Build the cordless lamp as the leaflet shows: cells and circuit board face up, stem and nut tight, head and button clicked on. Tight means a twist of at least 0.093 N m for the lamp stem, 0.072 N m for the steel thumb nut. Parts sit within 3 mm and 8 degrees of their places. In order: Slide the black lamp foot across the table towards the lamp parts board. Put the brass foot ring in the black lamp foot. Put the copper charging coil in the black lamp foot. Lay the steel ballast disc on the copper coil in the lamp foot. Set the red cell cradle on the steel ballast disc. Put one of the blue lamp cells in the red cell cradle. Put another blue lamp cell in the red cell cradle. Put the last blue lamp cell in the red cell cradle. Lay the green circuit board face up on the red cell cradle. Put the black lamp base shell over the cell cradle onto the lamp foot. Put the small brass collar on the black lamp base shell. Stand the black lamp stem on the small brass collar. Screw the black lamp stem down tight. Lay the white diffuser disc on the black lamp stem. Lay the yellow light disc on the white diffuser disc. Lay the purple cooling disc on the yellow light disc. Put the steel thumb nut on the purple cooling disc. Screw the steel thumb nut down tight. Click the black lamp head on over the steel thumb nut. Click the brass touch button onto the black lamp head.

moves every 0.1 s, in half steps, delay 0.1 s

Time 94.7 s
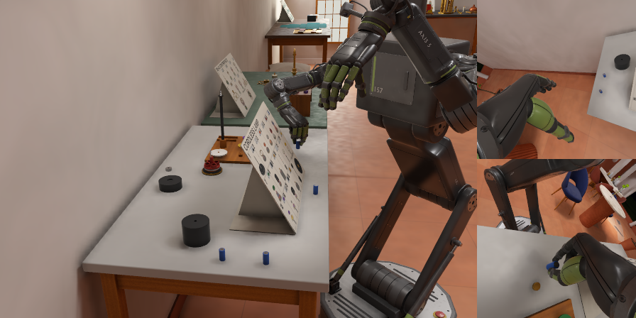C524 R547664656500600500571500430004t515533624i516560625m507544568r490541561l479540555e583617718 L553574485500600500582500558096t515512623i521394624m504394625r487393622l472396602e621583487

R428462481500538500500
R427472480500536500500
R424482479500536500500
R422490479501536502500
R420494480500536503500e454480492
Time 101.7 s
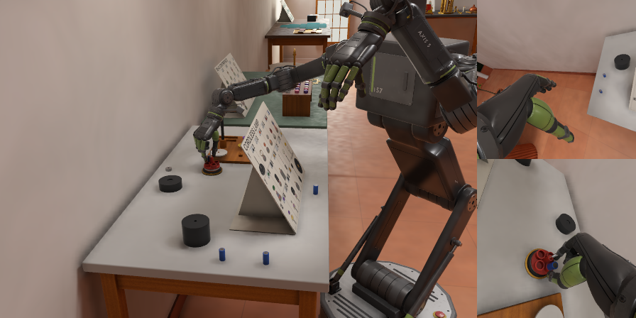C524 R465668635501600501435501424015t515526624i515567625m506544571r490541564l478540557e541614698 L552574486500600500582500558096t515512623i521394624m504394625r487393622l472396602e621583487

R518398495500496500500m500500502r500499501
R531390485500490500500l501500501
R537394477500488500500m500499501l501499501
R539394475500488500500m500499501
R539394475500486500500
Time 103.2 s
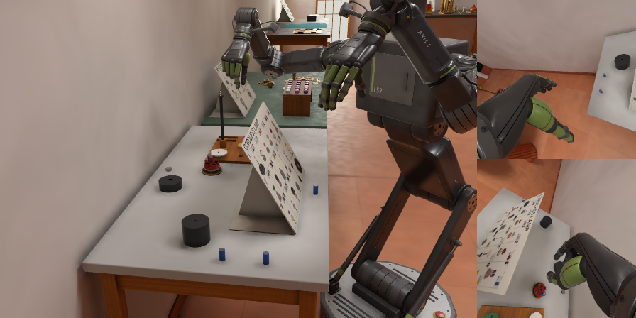C524 R499596616500600500462500408016t515525625i515568626m506543574r490540566l479539559e528597690 L553574485500600500582500558096t515512623i521394624m504394625r487393622l472396602e621583487

R598498442500486498500
R598500442500486498500
R596510442500486498500
R592524443498486500500
R578552453498484500500
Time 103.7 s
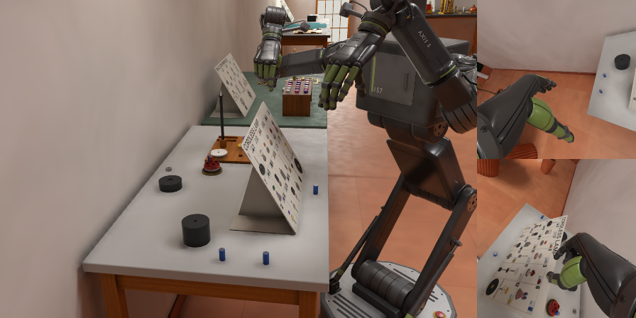C524 R524597600500600501474501403017t515525625i515569626m506543574r490540566l479539559e522599678 L553574485500600500582500558096t515512623i521394624m504394625r487393622l472396602e621583487

R563578464500484498500
R549594474500486498500
R541602480498486500500
R537606481498486500500
R535604481500486500500
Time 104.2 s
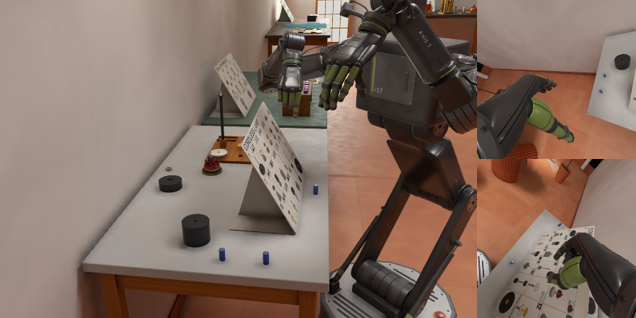C524 R540618591500600500487501401017t515525625i515569626m506543574r490540566l479539559e524610675 L553574485500600500582500558096t515512623i521394624m504394625r487393622l472396602e621583487

R533604479500488500500
R533604477498488500500
R535602479498486500500
R535600481500486502500
R533600483500488502500
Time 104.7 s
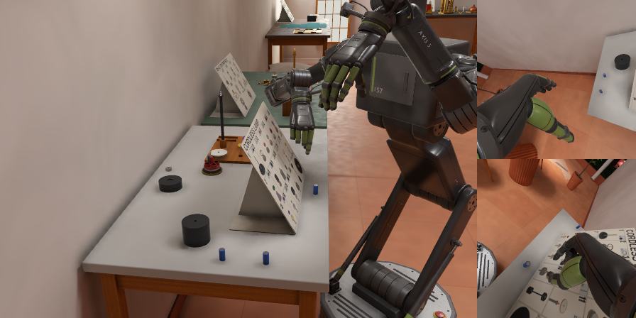C524 R549649584501600500501500400017t515525625i515569626m506543574r490540566l479539559e535627678 L553574485500600500582500558096t515512623i521394624m504394625r487393622l472396602e621583487

R533594487498488500500
R526570493498492500500
R516540495500496500500
R506516498500498500500
R504504500
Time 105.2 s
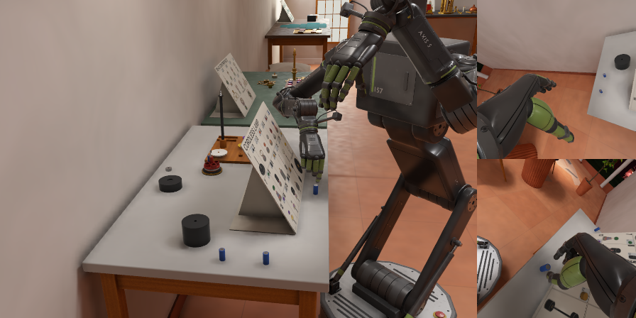C524 R555667582500600500509500400017t515525625i515569626m506543574r490540566l479539559e540633678 L553574485500600500582500558096t515512623i521394624m504394625r487393622l472396602e621583487

hold
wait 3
R500498502
R498500502
R500500502
hold
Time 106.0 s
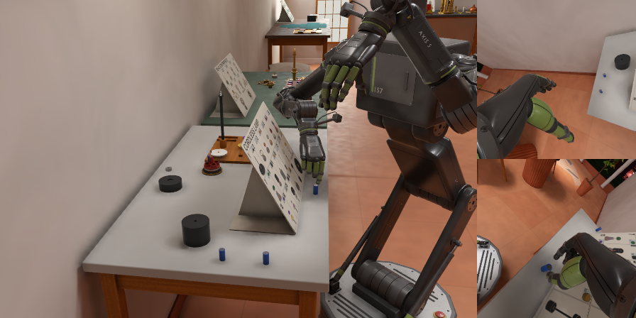C524 R555668582501600500509500400017t515525625i515569626m506543574r490540566l479539559e541633678 L553574485500600500582500558096t515512623i521394624m504394625r487393622l472396602e621583487

hold
hold
R500518500
R500536500
R502538500
R502526500
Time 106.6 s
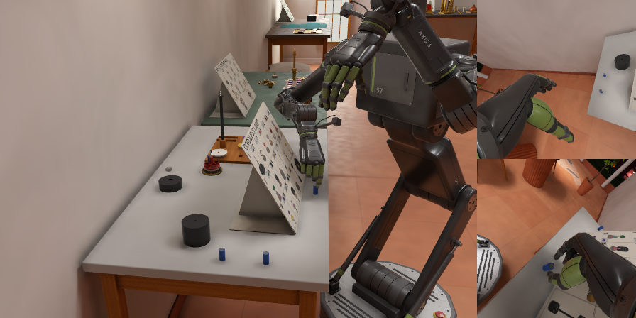C524 R555673581501600500509500400017t515525625i515569626m506543574r490540566l479539559e543635679 L553574485500600500582500558096t515512623i521394624m504394625r487393622l472396602e621583487

R502514502
hold
hold
Rt500506500i500495500
hold
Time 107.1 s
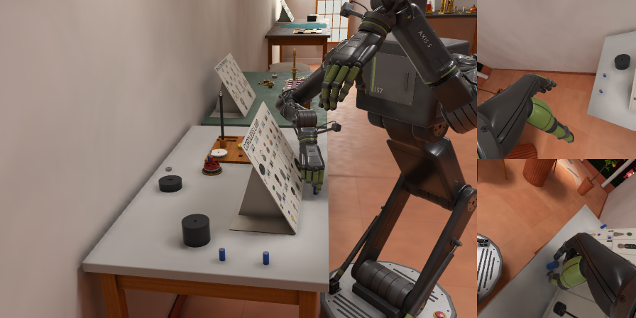C524 R555676582501600500509500400016t515525625i515568626m506543574r490540566l479539559e543635680 L553574485500600500582500558096t515512623i521394624m504394625r487393622l472396602e621583487

Rt500506500i500495500
Rt500505500i500494500
Rt500505500i500494500
Rt500505500i500494500
Rt500502499i500497499
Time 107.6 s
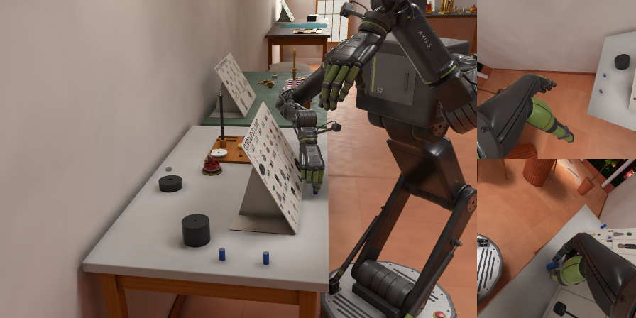C524 R555676582501600500509500400005t515533625i515561626m506543574r490540566l479539559e543635680 L553574485500600500582500558096t515512623i521394624m504394625r487393622l472396602e621583487

Rt501505498i501494498m500500498r500501498l500500499
R500498500m500500497r500500497l500500498
R500492500t501507498i501493498l500500497
R500486500m500500497r500500497
R500482500
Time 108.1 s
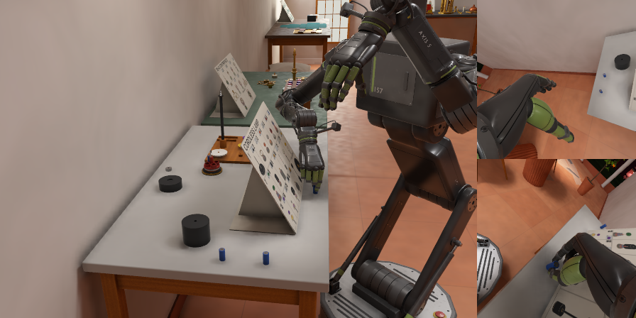C524 R555675582501600500509500400004t515533624i516560626m506544571r491540563l479539557e543635680 L553574485500600500582500558096t515512623i521394624m504394625r487393622l472396602e621583487

R502480500m500500497l500501498
R502486500m500500497r499501498
R502494500
hold
hold
R492470506
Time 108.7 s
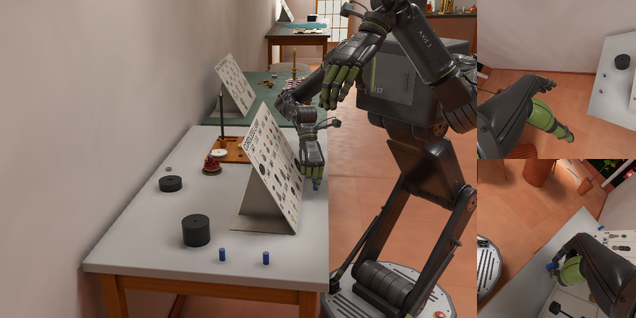C524 R555672581501600500509500400004t515533624i516559626m506544567r490541560l478540555e542635679 L553574485500600500582500558096t515512623i521394624m504394625r487393622l472396602e621583487

R482438511500498500500
R473412515500496502500
R469398517500496500500
R465392519500496500500
R465392519500496500500
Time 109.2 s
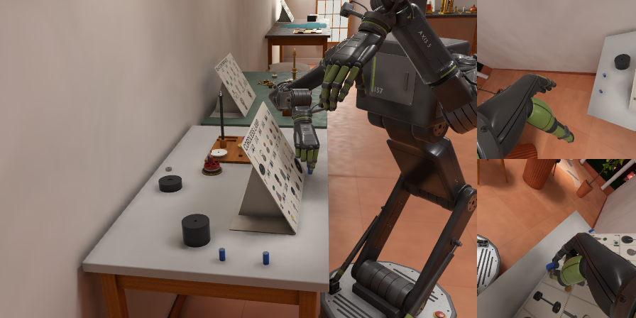C524 R550656584500600500511500401004t515533624i516559626m506544567r490541560l478540554e535626680 L553574485500600500582500558096t515512623i521394624m504394625r487393622l472396602e621583487

R467394517500496500500
R469392517500496498500
R471390517500496498500
R471390517500496500500
R469392519500496500500
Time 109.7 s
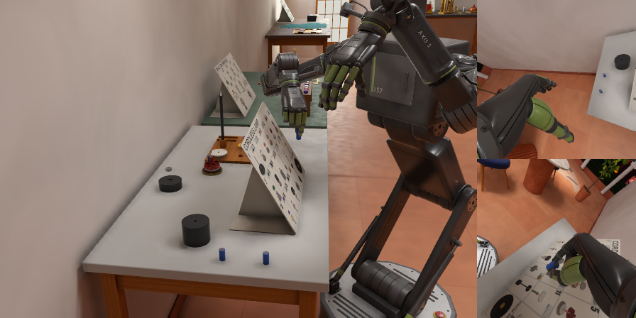C524 R541627589500600500515499401004t515533624i516559626m506544567r490541560l478540554e527612679 L553574485500600500582500558096t515512623i521394624m504394625r487393622l472396602e621583487

R465396521500496500500
R451408528500496500500
R435424536500496500500
R418452547500496500500
R408478553502494500500
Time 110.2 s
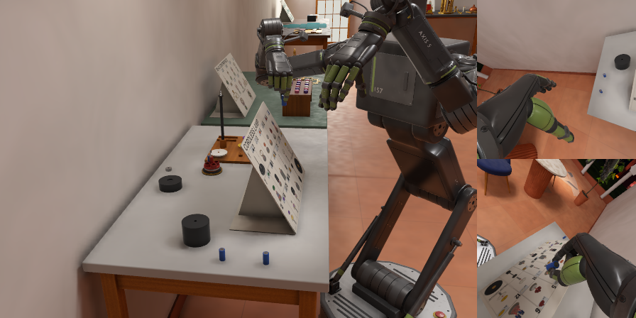C524 R526600597500600499519499402004t515533624i516559626m506544567r490541560l478540554e522600678 L553574485500600500582500558096t515512623i521394624m504394625r487393622l472396602e621583487

R404494554
R402498550500496500500
R404500550500496500500
R406500551500496502500
R406498551500496502500e492476494
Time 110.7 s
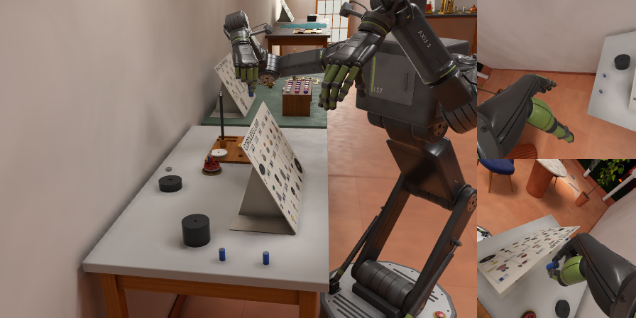C524 R502599609502600499523499403004t515533624i516559626m506544567r490541560l478540554e523598681 L553574485500600500582500558096t515512623i521394624m504394625r487393622l472396602e621583487

R402496550502496502500e489468486
R400500552502498502500e485460479
R402508552502496502500e483462469
R410526549
R422550541502496502500
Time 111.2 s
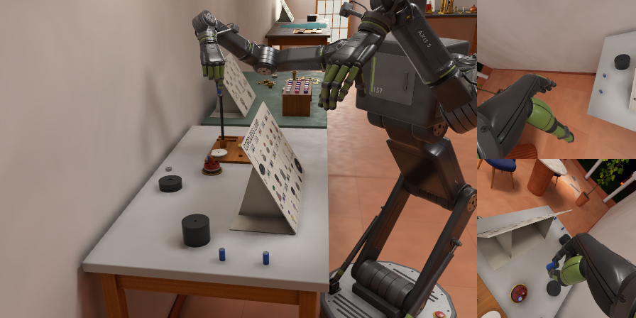C524 R475600624502600498526498404004t515533624i516559626m506544567r490541560l478540554e520590677 L553574485500600500582500558096t515512623i521394624m504394625r487393622l472396602e621583487

R449580528502494502500
R475602515
R494610506502496502500
R504608500500496502500
R508610496500496502500
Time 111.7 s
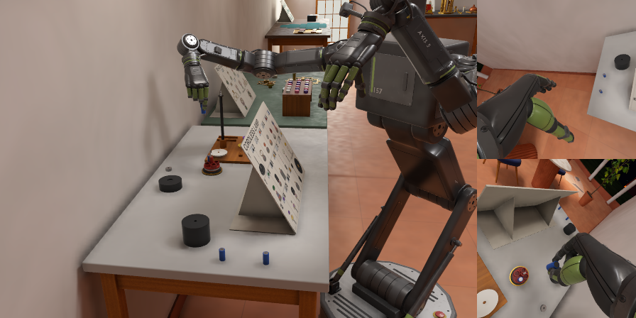C524 R463622631502600499530498405004t515533624i516559626m506544567r490541560l478540554e519595673 L552574485500600500582500558096t515512623i521394624m504394625r487393622l472396602e621583487

R506612496500496502500
R504610496
R504604496500496500500
R504578496
R504548498e500510488
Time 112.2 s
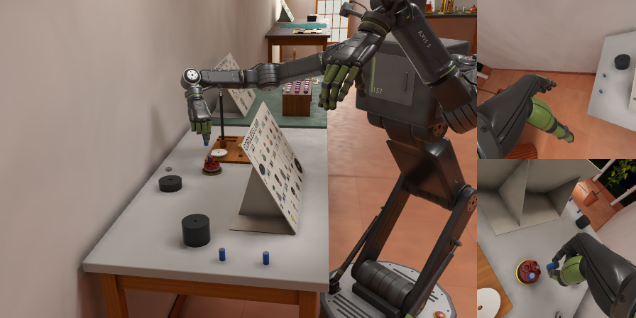C524 R463652630502600499534498406004t515533624i516559626m506544567r490541560l478540554e522607672 L553574485500600500582500558096t515512623i521394624m504394625r487393622l472396602e621583487

R504520500
hold
hold
hold
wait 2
R504496498
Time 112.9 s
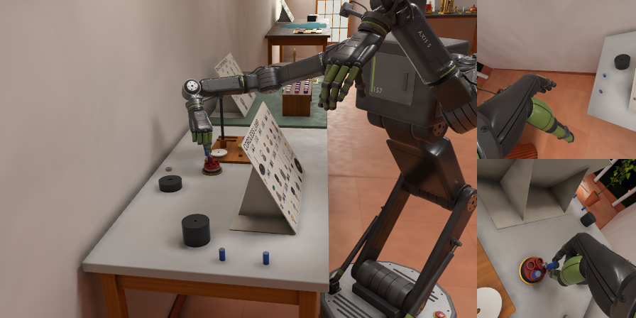C524 R463659630501600499534498406004t515533624i516559626m506544567r490541560l478540554e522608671 L552574485500600500582500558096t515512623i521394624m504394625r487393622l472396602e621583487

hold
R504496498
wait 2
R502506500500492500500
R500518502500484500500
R500530502500488500500
R500534502
